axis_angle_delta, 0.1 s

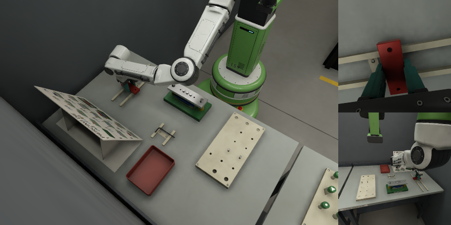R 702 -298 27, 0 0 -100, 100 0 0, 36. Base. Camera 1148 389 993, -39 -37 -85, -61 79 -6

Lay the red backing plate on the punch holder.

position: 0.0 0.0 0.1; rotation: 0.36 -0.39 0.85 0.1; gripper: 2.2
base: 0.0 0.0 0.0
